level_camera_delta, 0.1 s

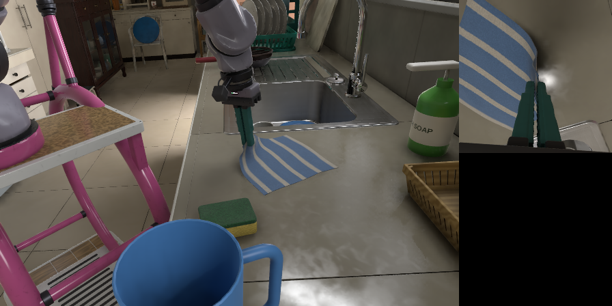R 23 342 667, 11 99 3, -84 8 54, 3. Camera 1291, -3 49 87, 100 6 0

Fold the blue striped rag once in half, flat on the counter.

R518485493505518494497
